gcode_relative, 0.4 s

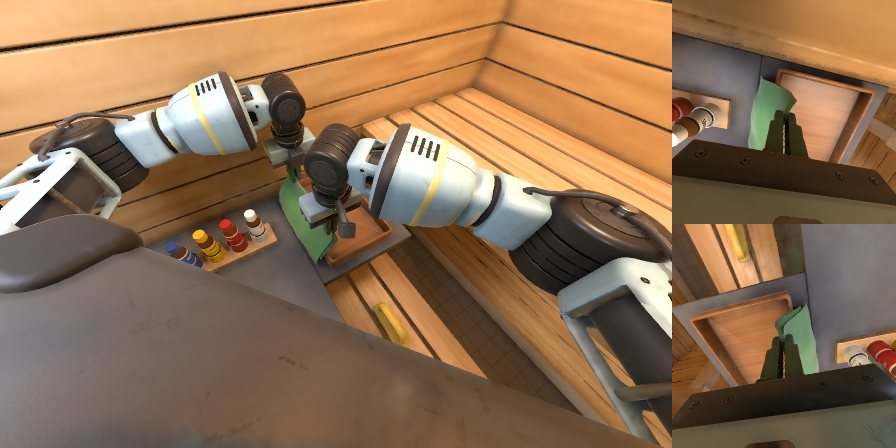R 433 136 917, 6 7 -100, -77 64 0, 5. L 556 283 918, 6 8 -100, 77 -64 0, 4. Base. Head 20 54. Camera 167 25 1334, 55 20 -81, 34 -94 0

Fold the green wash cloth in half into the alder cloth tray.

T1 G91 G1 X20.1 Y-16.3 Z-22.4 A-0.9 B0.6 C0.2 S0.0
T2 G91 G1 X19.3 Y-15.6 Z-24.4 A-1.3 B1.0 C-0.2 S0.0
